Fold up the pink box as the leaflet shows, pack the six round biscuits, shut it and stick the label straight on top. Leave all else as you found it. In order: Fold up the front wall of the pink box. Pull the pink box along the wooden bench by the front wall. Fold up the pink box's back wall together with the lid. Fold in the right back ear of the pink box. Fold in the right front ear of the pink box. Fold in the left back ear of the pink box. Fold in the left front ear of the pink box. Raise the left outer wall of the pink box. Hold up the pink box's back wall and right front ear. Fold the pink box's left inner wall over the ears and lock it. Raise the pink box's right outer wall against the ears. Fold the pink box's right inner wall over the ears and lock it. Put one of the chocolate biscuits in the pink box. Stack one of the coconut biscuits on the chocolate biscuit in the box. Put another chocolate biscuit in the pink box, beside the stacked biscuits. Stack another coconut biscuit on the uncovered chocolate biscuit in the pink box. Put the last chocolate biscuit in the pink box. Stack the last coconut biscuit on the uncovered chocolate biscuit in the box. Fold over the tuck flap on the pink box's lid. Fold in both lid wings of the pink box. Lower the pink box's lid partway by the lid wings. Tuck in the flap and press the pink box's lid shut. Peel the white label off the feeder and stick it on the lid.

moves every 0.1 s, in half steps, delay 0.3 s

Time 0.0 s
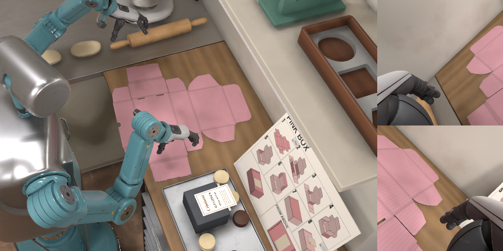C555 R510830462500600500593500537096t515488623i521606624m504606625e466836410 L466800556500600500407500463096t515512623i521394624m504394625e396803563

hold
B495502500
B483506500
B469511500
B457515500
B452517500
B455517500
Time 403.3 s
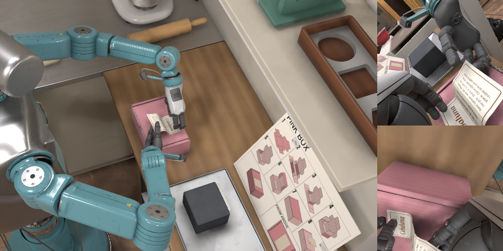C555 R492824474506500600472596502016t513519624i522550626m504550625e496764364 L507829487500600500461500592038t515479624i521427625m504427625e432780526

Re485544480
Re484546483
Re485544485
Re483544486
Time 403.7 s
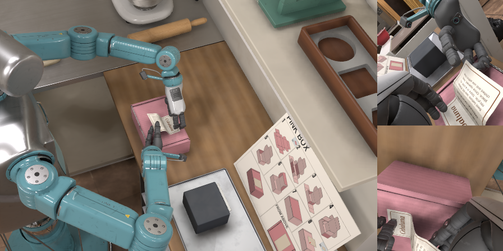C555 R492825473506500600471596501016t513519624i522550626m504550625e493773360 L507829487500600500461500592038t515479624i521427625m504427625e432780526

R498500501e482544488
Re480544489
R500500496e482534488
R501498488
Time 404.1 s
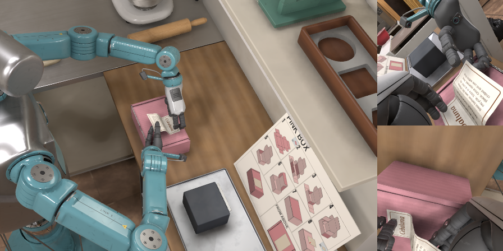C555 R492825473506500600471596501016t513519624i522550626m504550625e490782357 L507829487500600500461500592038t515479624i521427625m504427625e432780526

R502498479
R502496471
R505494463
R507490456
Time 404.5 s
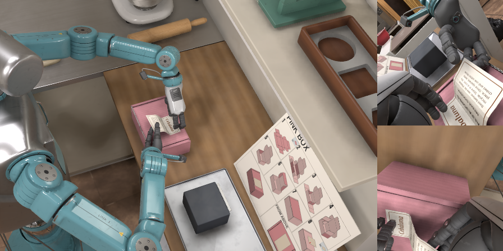C555 R492824471506500600471596501016t513519624i522551626m504550625e487786354 L507829488500600500461500592038t515479624i521427625m504427625e432780526

R510484449
R516480443
R520474436i500499500
R523468433
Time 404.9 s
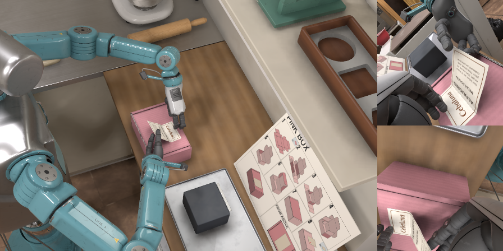C555 R494822461506500600472596501016t513519624i522551626m504550625e483781346 L507829487500600500461500592038t515479624i521427625m504427625e432780526

R524464437
R525462443
R521470458502500499500
R511484480
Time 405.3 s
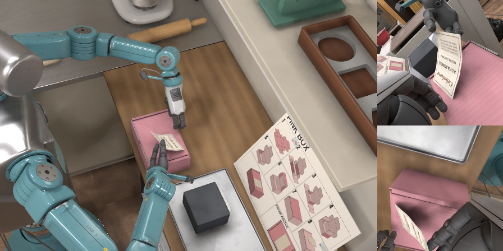C555 R499816449506500600471596501016t513519624i522550625m504550625e477774336 L507829487500600500461500592038t515479624i521427625m504427625e432780526

hold
hold
hold
Ri500501500
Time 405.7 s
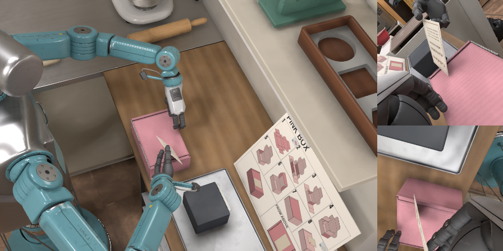C555 R501812443506500600472596502015t513519624i522549625m504550625e474770333 L507829487500600500461500592038t515479624i521427625m504427625e432780526

Rt502511500i499498499
hold
Rt502510500
Rt501508500
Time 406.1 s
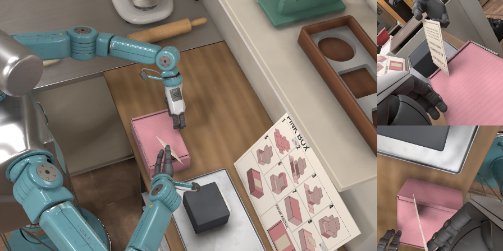C555 R501812444506500600472596502013t513521625i521547624m504550625e474770333 L507829487500600500461500592038t515479624i521427625m504427625e432780526

Rt500507500
Rt500507500
Rt500504499i501500500m500499499
Rt501507498i500497499m500497499 L500498500
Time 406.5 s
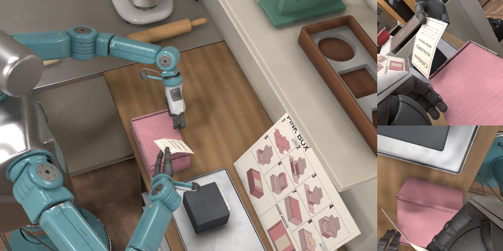C555 R501812444506500600472596502000t515533625i521544623m504550625e474770333 L507829487500600500461500592038t515479624i521427625m504427625e432780526

Rt501510496i499494497m500496498 L500488496
Rt501512496i499494497 L500478491500502500500
Rt501507498i499495498m500498499 L500474491
L500474491500502500500
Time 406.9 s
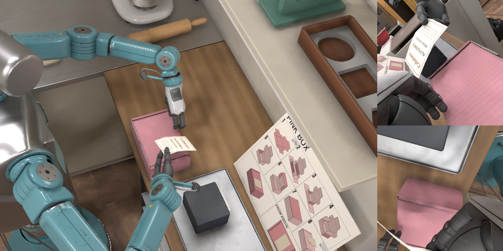C555 R501812444506500600472596502000t515534625i521545624m504549625e474770333 L507828487500600500461500592038t515479624i521427625m504427625e432780526

L500474491
L500474489500502500500
L500472489
L500472489500502500500
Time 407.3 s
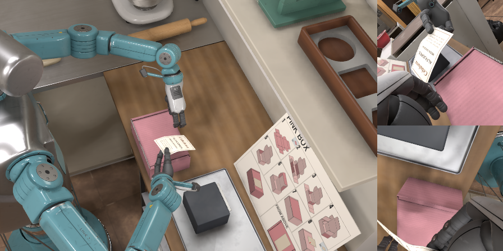C555 R501812444506500600472596502000t515534624i521544623m504549625e474770333 L508822485500600500462500593038t515479624i521427625m504427625e433777525

L500474489e504482500
L500476491500502500500
L500486496
L499494498
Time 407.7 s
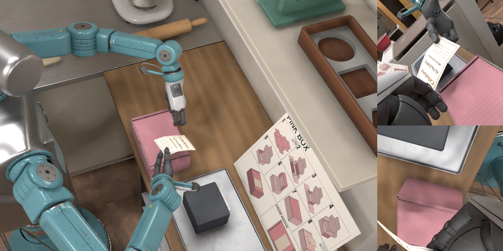C555 R501812444506500600472596502000t515534624i521544623m504549625e474770333 L507817483500600501464500593038t515479624i521427625m504427625e434774525

hold
hold
Ri499495498m500499500
R499502503502502504500
R495506509501504508500
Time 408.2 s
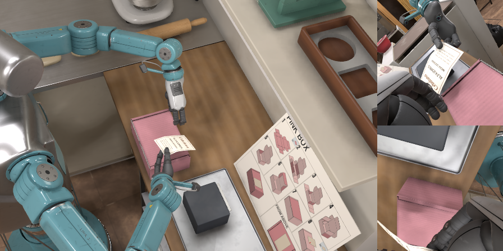C555 R501812444506500600472596502000t515534624i521544623m504549625e474771333 L507815482500600501464500593038t515479624i521427625m504427625e434773525

R492510512501506513500
R491512515501506513500
R489510516503506512500
R490510517503506512500
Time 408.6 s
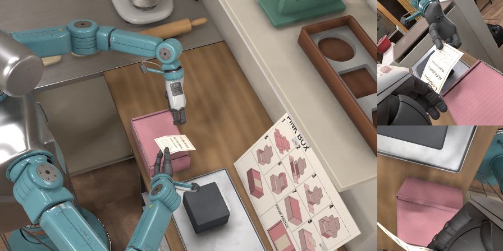C555 R501813445509499600467594504000t515534624i520544623m504549625e474772333 L507815482500600500464500593038t515479624i521427625m504427625e434773525

R490510517503506512500
R488508518503504512500
R488508518503504512500
R488508518501506513500
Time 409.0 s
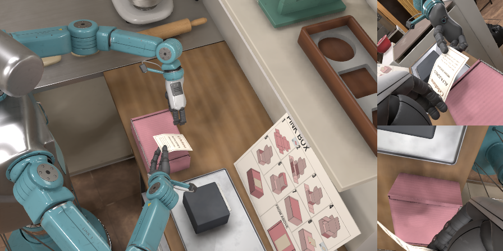C555 R499815448512498599460591507000t515534624i520544623m504549625e476774335 L507815482500600501464500593038t515479624i521427625m504427625e434773525

R488508518501506513500
R487506521503506512500
R488506523504506514500
R488506523504506514500
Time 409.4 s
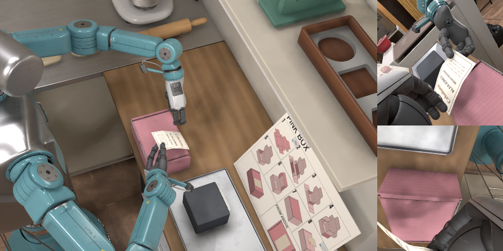C555 R497817452516498599452587510000t515534624i520544623m504549625e477776337 L507815482500600501464500593038t515479624i521427625m504427625e434773525

R487508521503506512500
R486506522503504512500
R488504518502504510500
hold
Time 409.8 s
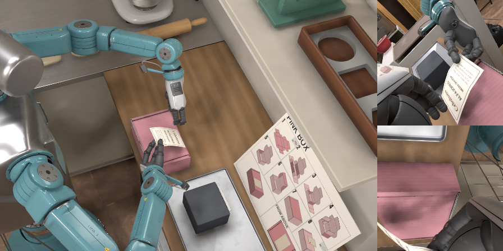C555 R494818457521497598444582514000t515534624i520544623m504549625e479779340 L507815482500600501464500593038t515479624i521427625m504427625e434773525

hold
hold
hold
hold
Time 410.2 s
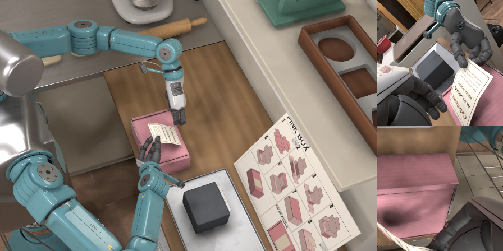C555 R493819459523497597441579516000t515534624i520544623m504549625e480780342 L507815482500600500464500593038t515479624i521427625m504427625e434773525

R502502499
hold
hold
hold
R501504502499498503500
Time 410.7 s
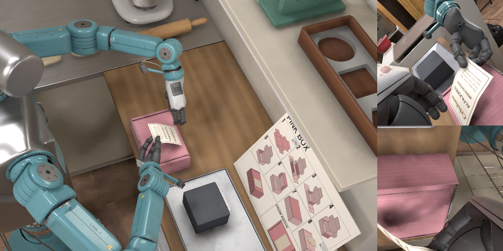C555 R493819459523498597441579516000t515534624i520544623m504549625e480780342 L507815482500600500464500593038t515479624i521427625m504427625e434773525

R502508504
R501512502500498504500e505500507
R500514500498498505500
R497512497496500506500
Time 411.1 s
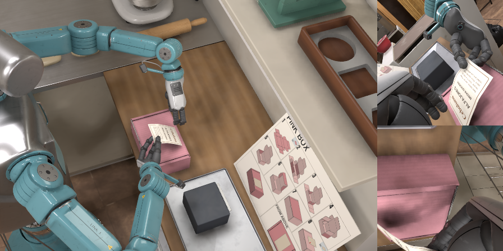C555 R493819459522498597440579515000t515534624i520544623m504549625e480781342 L507815482500600500464500593038t515479624i521427625m504427625e434773525

R492510497497500508500
R494506496496500511500i500494498m501500500
R495506498495500513500
R495506498495500513500
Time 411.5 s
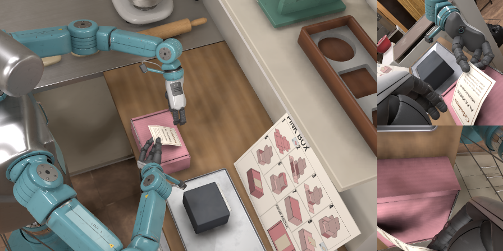C555 R492822459522501598437576514000t515534624i520544623m504549625e481781343 L507815482500600501464500593038t515479624i521427625m504427625e434773525

R495508498495500513500
R497506499493500514500
R497506499492500517500
R497504499493500518500
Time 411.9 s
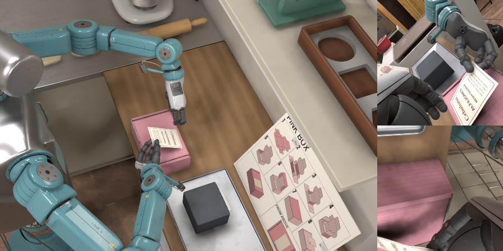C555 R491824459522506597430571511000t515534624i521544623m505550626e481781343 L507815482500600500464500593038t515479624i521427625m504427625e434773525

R498504501493500518500
R498506501493500518500
R498506501495500518500
R500506500494500516500
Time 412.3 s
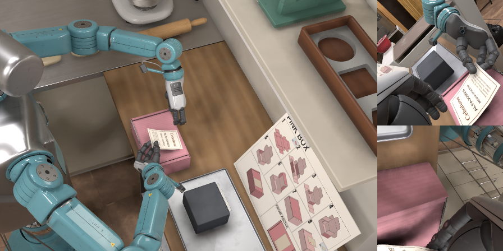C555 R491825458521513597422562508000t515534624i521544623m505550626e482781345 L507815482500600500464500593038t515479624i521427625m504427625e434773525

R502504499495498513500
R502502499497500508500
R501502502
hold
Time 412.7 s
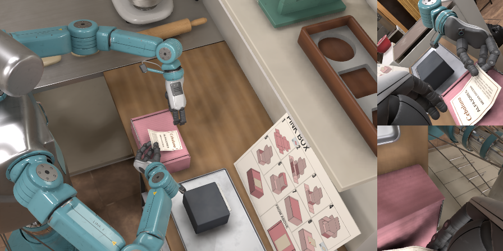C555 R490827458518520596415553505000t515534624i521544623m505550626e483782346 L507815482500600501464500593038t515479624i521427625m504427625e434773525

R500500500
Rt502507498i499494497m500498499
R500500500500498500500
R500498500500494500500
